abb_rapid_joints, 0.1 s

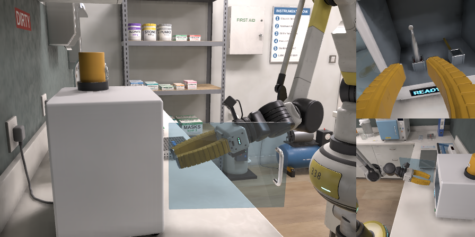R joints -22 40 162 -49 28 -127, 687 170 150, 95 0 -31, 0 -100 0, 35. Torso joints 184. Camera 836 857 399, -21 -95 -22, -98 22 0
MoveAbsJ [-22.5,39.7,162.3,-49.4,28.5,-127.0], vmax, fine, tool0;
g_MoveTo 34.8;
Set_torso [184.2];

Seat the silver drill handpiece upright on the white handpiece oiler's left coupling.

Stop;
